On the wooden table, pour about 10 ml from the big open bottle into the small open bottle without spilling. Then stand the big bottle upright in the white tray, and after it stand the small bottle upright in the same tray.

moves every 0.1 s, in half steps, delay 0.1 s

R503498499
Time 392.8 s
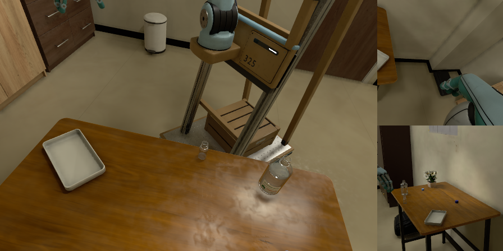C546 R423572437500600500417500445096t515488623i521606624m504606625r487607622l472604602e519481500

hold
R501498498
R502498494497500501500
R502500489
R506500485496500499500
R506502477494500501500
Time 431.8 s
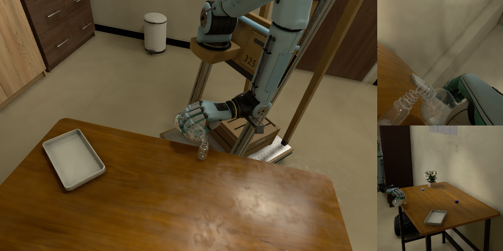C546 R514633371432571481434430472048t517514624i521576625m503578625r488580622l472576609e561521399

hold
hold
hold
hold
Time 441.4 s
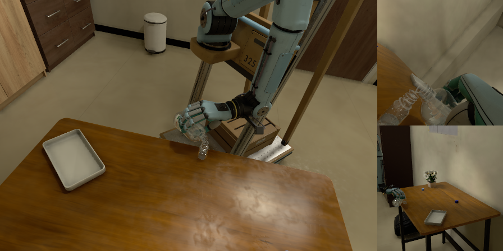C546 R514633371431570482435429471048t517514624i521576625m503578625r488580622l472576609e562521399

hold
hold
hold
hold
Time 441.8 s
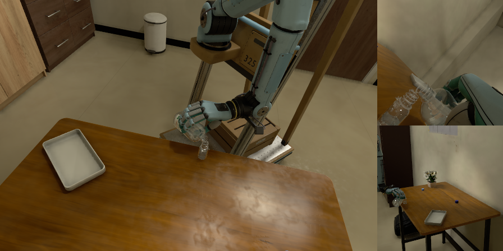C546 R514633371431570482435429471048t517514624i521576625m503578625r488580622l472576609e562521399

hold
hold
hold
hold
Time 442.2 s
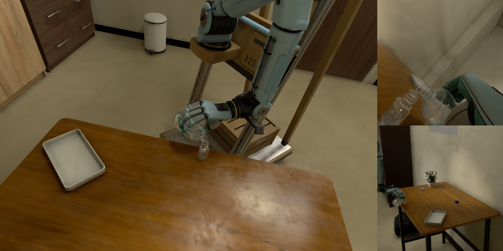C546 R514633371431570482435429471048t517514624i521576625m503578625r488580622l472576609e562521399

hold
hold
R501498503498500499500
R501498503495500497500
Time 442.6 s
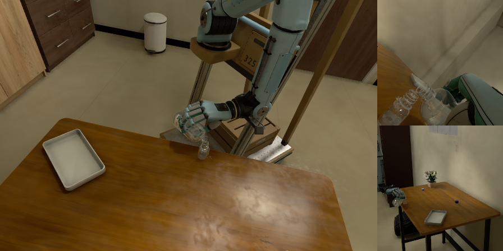C546 R514633371431570482435429471048t517514624i521576625m503578625r488580622l472576609e562521399

R502500504493500496500
R502500504492500494500
R501500503493500493500
R501500503493500493500
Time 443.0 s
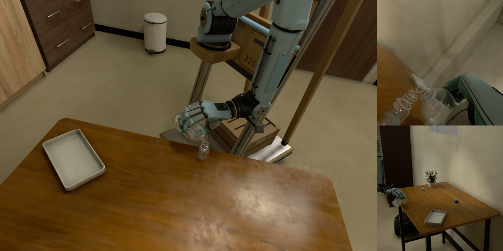C546 R514633371433571480434430473048t517514624i521576625m503578625r488580622l472576609e562521399

R501500503492500494500
R501500503493500496500
R502500501493500496500
hold
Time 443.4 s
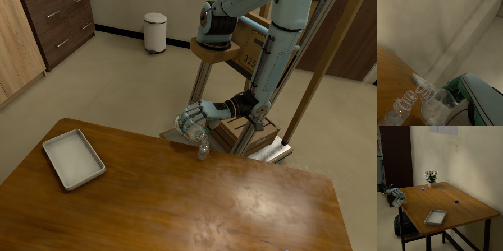C546 R514634371435573476431431476048t517514624i521576625m503578625r488580622l472576609e561521399

R502498501
hold
hold
hold
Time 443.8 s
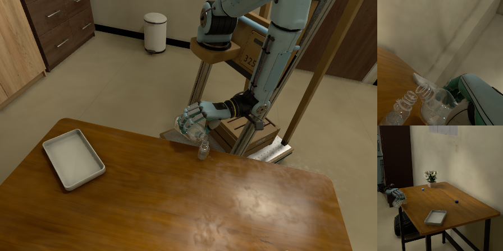C546 R514634371436573475430432478048t517514624i521576625m503578625r488580622l472576609e561521399

hold
hold
hold
hold
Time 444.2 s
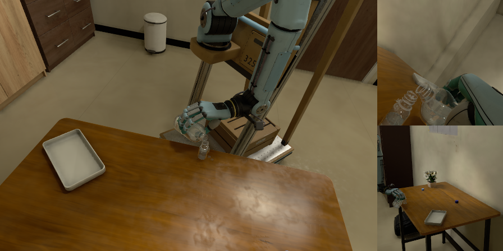C546 R514634371437573475430432478048t517514624i521576625m503578625r488580622l472576609e561521399

R501496503498500499500
R501494503
R501492503497500498500
R501488503495500497500
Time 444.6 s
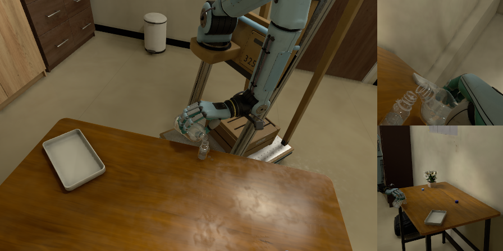C546 R514634371437573475430432478048t517514624i521576625m503578625r488580622l472576609e561521399

R498484503492500494500
R497480505490500493500
R494476506490498490500
R493474503488498489500
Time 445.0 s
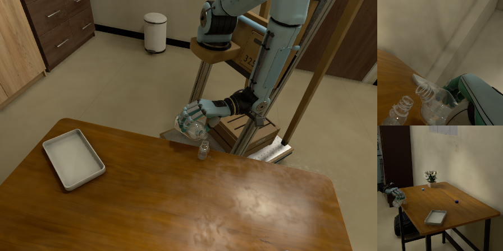C546 R514632371439574472428433481048t517514624i521576625m503578625r488580622l472576609e560518401

R490474500486498488500
R488474497483498489500
R483474496482500488500
R480472494481498485500
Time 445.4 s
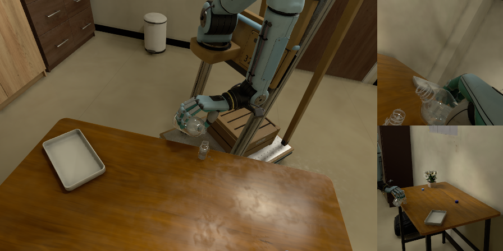C546 R512628371444575465424437485048t517514624i521576625m503578625r488580622l472576609e557514404

R476470496480498484500
R472470495480498484500
R468472493478498483500
R465474491478498483500
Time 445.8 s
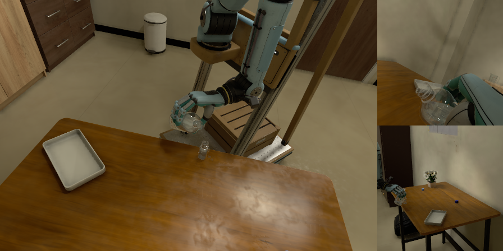C546 R509624369451575456419442491048t517514624i521576625m503578625r488580622l472576609e552508408

R462476489478498483500
R458478486476498482500
R456482483476498482500
R454484479476498482500
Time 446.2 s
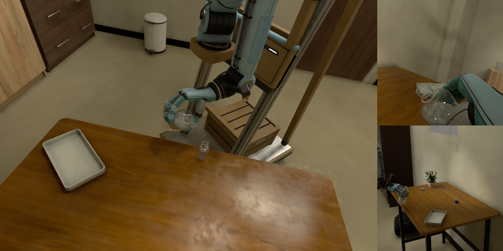C546 R503620367460573446413450497048t517514624i521576625m503578625r488580622l472576609e545504411

R454486479476498482500
R452488482475498480500
R452490482475498480500
R453492480475498480500
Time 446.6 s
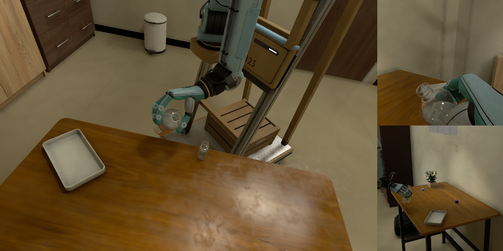C546 R495618362468569435408460503048t517514624i521576625m503578625r488580622l472576609e537502413

R454494479476498482500
R456498480476498482500e462508496
R459500479478498483500
R460502480477498484500
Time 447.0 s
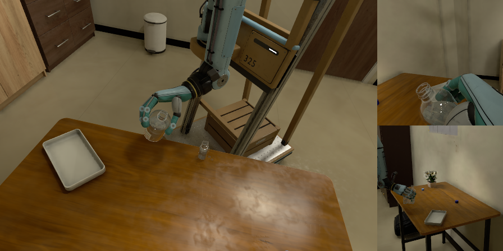C546 R488617358476562425404471507048t517514624i521576625m503578625r488580622l472576609e530503413

R462504481478498485500
R462508484480498484500
R466510486480498484500
R469512489481498485500
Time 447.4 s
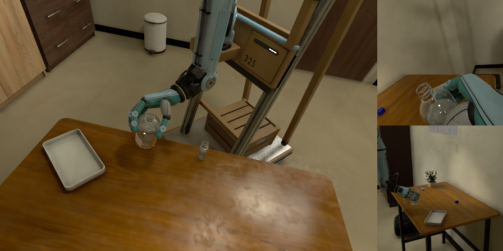C546 R481618354483554418402481508048t517514624i521576625m503578625r488580622l472576609e523505411

R473514489482498488500
R478514490483498486500
R482516490485498487500
R486514493486498488500
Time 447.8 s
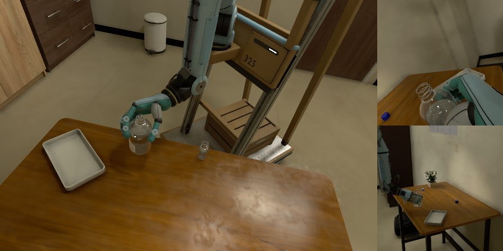C546 R476621352488546412401491509048t517514624i521576625m503578625r488580622l472576609e516509408

R487514494487498491500
R489514495488498492500
R491514496490500493500
R493514500492500494500
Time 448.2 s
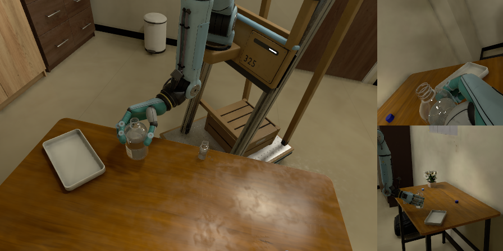C546 R474623350491539409400497508048t517514624i521576625m503578625r488580622l472576609e511513406

R496512499
R496510499497500498500
R497508501
R499506502
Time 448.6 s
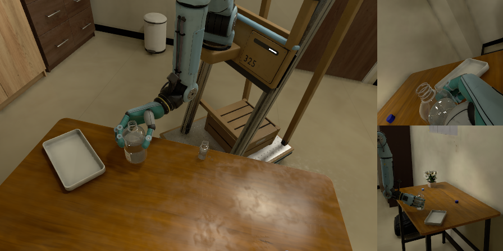C546 R473626350492536407400500508048t517514624i521576625m503578625r488580622l472576609e509516404

R501506503
R502504501
R500504500
hold
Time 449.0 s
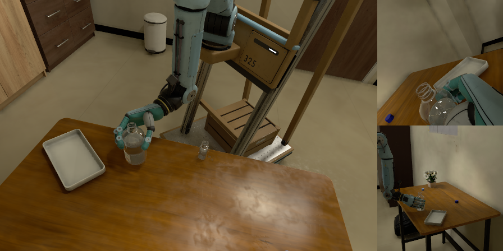C546 R473627350492536407400501508048t517514624i521576625m503578625r488580622l472576609e508518403

hold
hold
hold
R502498501
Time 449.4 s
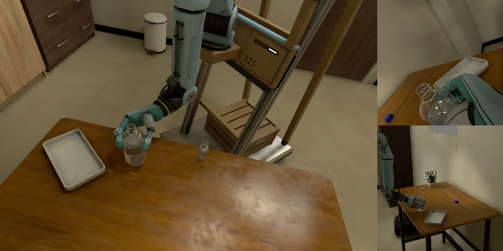C546 R473628349492536407400501508048t517514624i521576625m503578625r488580622l472576609e508518403

R502500501502500501500
R502502501
R502502501502500504500
R501502503502500504500
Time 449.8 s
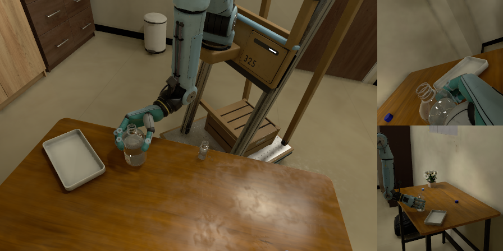C546 R473628349492537407400500508048t517514624i521576625m503578625r488580622l472576609e508518403

R501502503502500504500
hold
R501500503501500503500
R502500501
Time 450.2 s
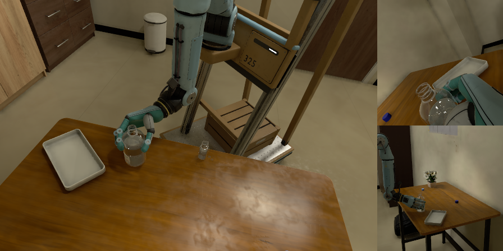C546 R472629349492538408400498508048t517514624i521576625m503578625r488580622l472576609e508519402

R503502502
hold
R503500502
R502500501
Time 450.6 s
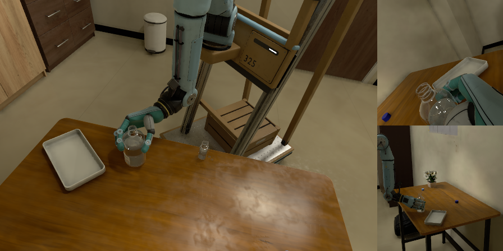C546 R473630349491537408400497508048t517514624i521576625m503578625r488580622l472576609e508520401

hold
R502496501
hold
hold
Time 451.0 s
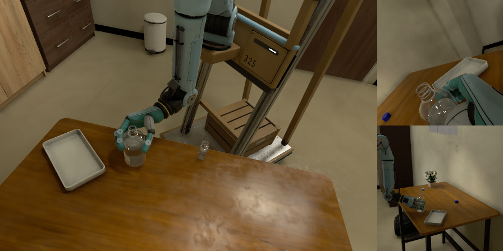C546 R473630349491537408400497508048t517514624i521576625m504578625r488580622l472576609e508520401

hold
hold
hold
R502498501t500516498i500491499m500495499r500498500
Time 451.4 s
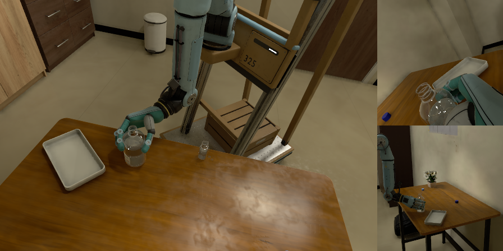C546 R473630349491538408400497508048t517514624i521576625m503578625r488580622l472576609e508520401

Rt500501500i500499500m500499500r500500501l501500500
Rt500499500i500501500m500501500r500501500l500501500
hold
Rt500501500i500501500m500501500r500501499l500502500
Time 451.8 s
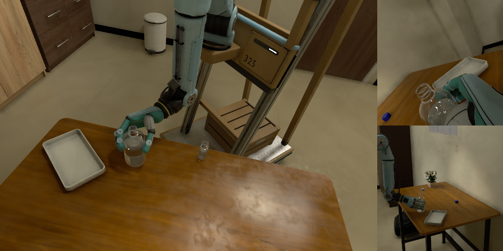C546 R473630349491537408400497508052t517511624i521577626m503579625r487581622l472576609e508520401

Rt500499500i500501500m500501500r500502500l500502500
R501500503t500496500i500505500m500505500r500505500l500505500
Rt499493500i500509500m500508500r500508500l500510500
Rt499492500i500511500m500510500r500510500l501510500
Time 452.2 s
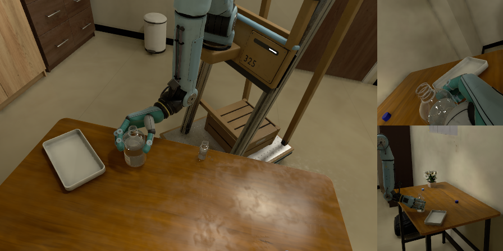C546 R473630349491538408400497508055t517510624i521579626m503581625r487584622l472579609e508520401

Rt499492500i500511500m501510500r500510500l501509499
Rt499491500i500510500m501511500r500510500l501508497
Rt499490500i500510500m500511500r500510500l500509496
Rt500490499i500509499m500511500r500510500l499510495
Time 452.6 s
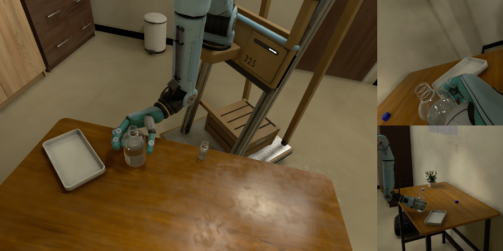C546 R473630350491538408400497508080t515499624i521594626m504594625r487597622l473592608e508520401

Rt500492498i500508498m500508499l499508496
Rm500504500l499507497
Rm500502500l499506497
Rl499505497
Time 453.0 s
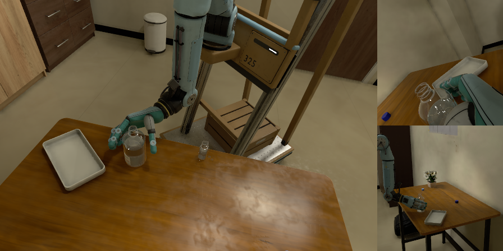C546 R473630350491538408400497508096t515489623i521605624m504606625r487606622l473600605e508520401

hold
hold
hold
hold
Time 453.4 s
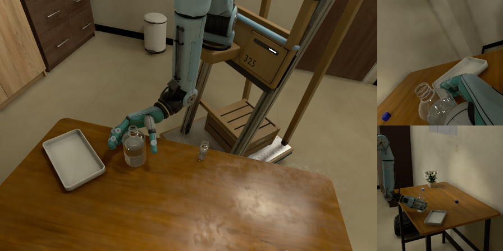C546 R473630350491538408400497508096t515488623i521606624m504606625r487606622l473602604e508520401

hold
hold
hold
hold
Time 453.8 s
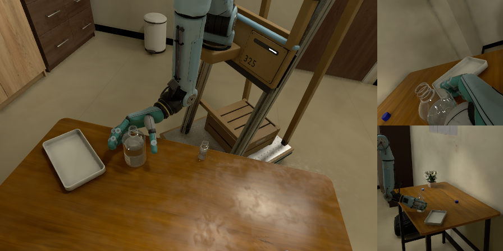C546 R473630350491538408400497508096t515488623i521606624m504606625r487606622l473602604e508520401

hold
hold
hold
hold
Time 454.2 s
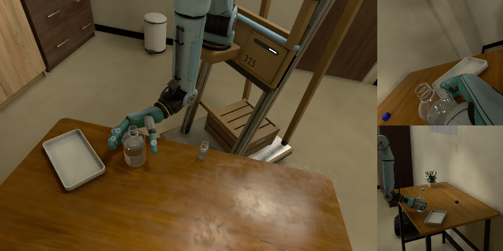C546 R473630350491538408400497508096t515488623i521606624m504606625r487606622l473602604e508520401

hold
hold
hold
hold
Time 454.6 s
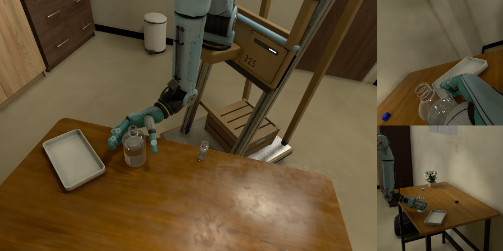C546 R473630350491538408400497508096t515488623i521606624m504606625r487606622l472602604e508520401

hold
hold
hold
hold
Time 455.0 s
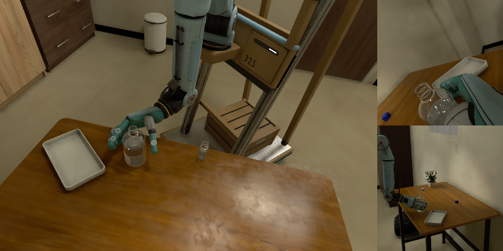C546 R473630350491538408400497508096t515488623i521606624m504606625r487606622l472602603e508520401

hold
hold
hold
hold
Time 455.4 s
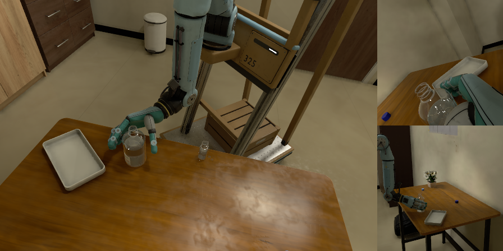C546 R473630350491538408400497508096t515488623i521606624m504606625r487606622l472602603e508520401

hold
hold
hold
hold
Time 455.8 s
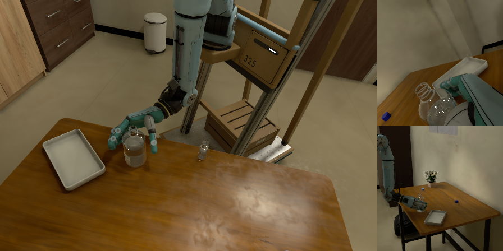C546 R473630350491538408400497508096t515488623i521606624m504606625r487606622l472602603e508520401

hold
hold
hold
hold
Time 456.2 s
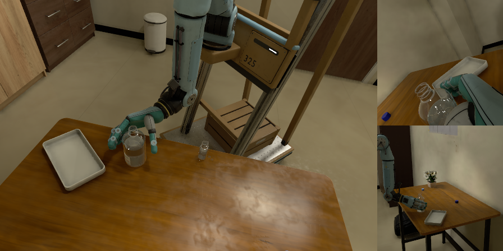C546 R473630350491538408400497508096t515488623i521606624m504606625r487606622l472603603e508520401

hold
hold
hold
hold
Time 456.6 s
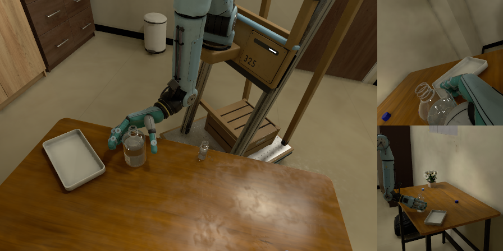C546 R473630350491538408400497508096t515488623i521606624m504606625r487606622l472603603e508520401

hold
hold
hold
hold
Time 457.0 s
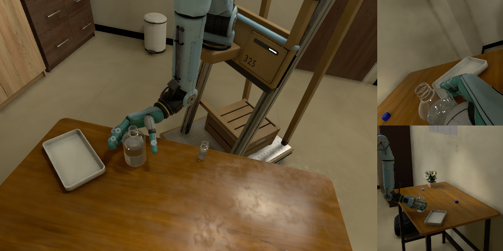C546 R473630350491538408400497508096t515488623i521606624m504606625r487606622l472603603e508520401

hold
R501494503
R503490507
R502484511
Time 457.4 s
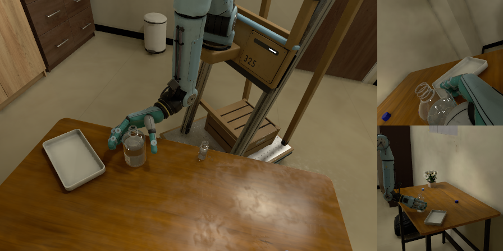C546 R473630350491538408400497508096t515488623i521606624m504606625r487606622l472603603e508520401

R504482515
R504474519
R506468523
R506462526
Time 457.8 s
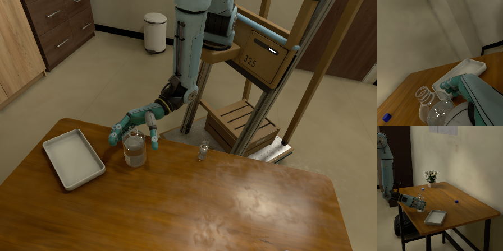C546 R473627352491538408400497508096t515488623i521606624m504606625r487606622l472603603e509518403

R509460530503502499500
R514456529504504498500
R520454528506506499500
R524450526507506497500
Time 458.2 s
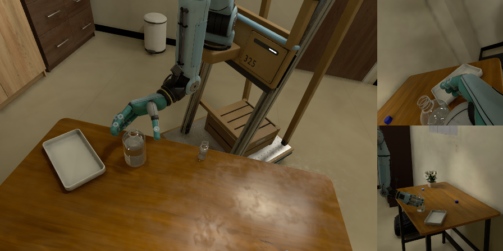C546 R474621356491539408400498509096t515488623i521606624m504606625r487606622l472603603e510511408

R526450522509508497500
R531450519511510495500
R537454513512512496500
R547458513515514496500
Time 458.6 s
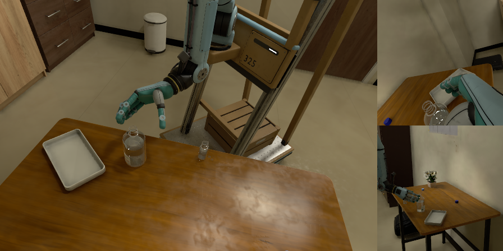C546 R478614360487543411401499514096t515488623i521606624m504606625r487606622l472603603e517501417

R558462510515516496500
R565466508516516494500
R572470505516516494500
R575478503516516494500
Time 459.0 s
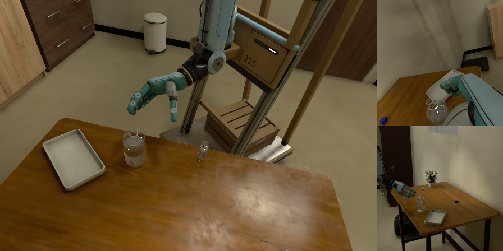C546 R486608362481551416402500522096t515488623i521606624m504606625r487606622l472603603e526493426

R581486502516516494500
R583496503515514496500
R582502504515512496500
R578510507512510496500
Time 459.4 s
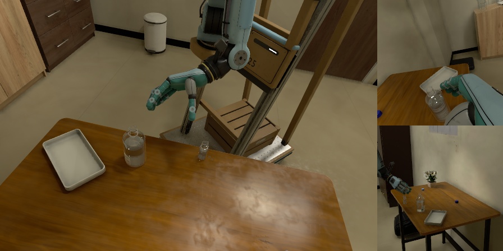C546 R499605363475559423405501531096t515488623i521606624m504606625r487606622l472603603e534490431

R575516507509508497500
R574522509506506499500
R572528508
R567532509
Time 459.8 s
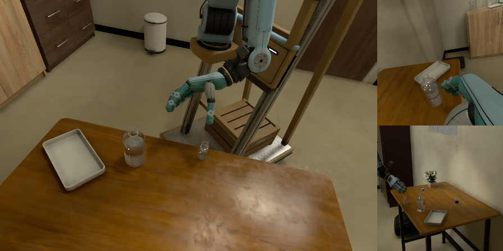C546 R512608364473564428407500536096t515488623i521606624m504606625r487606622l472603603e540491429

R558534508
R549534509e534524467
R543536512
R534536514
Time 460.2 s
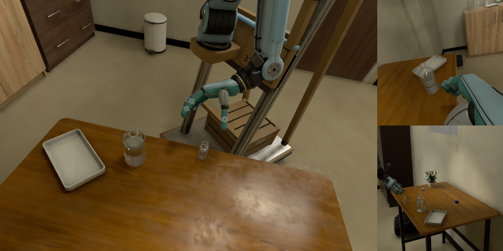C546 R522614365472564429407500537096t515488623i521606624m504606625r487606622l472603603e545495423

R527534513
R520530513
R514526512
R508520510
